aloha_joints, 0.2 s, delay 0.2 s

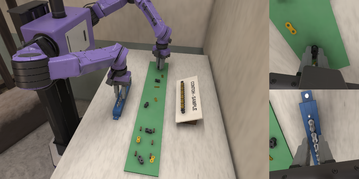R joints 118 49 62 126 -53 -89 1, 398 -153 61, 0 0 -100, -99 -10 0, 22. L joints 121 36 45 98 -45 -75 -53, 522 196 32, 0 0 -100, -86 51 0, 14. Torso joints 671. Base. Camera 656 -802 643, -22 75 -62, 96 28 0
[2.119, 0.630, 0.789, 1.714, -0.785, -1.313, -0.925, 0.15, 2.059, 0.860, 1.081, 2.195, -0.921, -1.554, 0.018, 0.24, 0.671, 0.000, 0.000, 0.000]

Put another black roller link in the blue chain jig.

[2.227, 0.544, 0.827, 1.785, -0.677, -1.362, -0.696, 0.10, 2.066, 1.001, 1.074, 2.092, -0.884, -1.653, -0.272, 0.24, 0.671, 0.000, 0.000, 0.000]
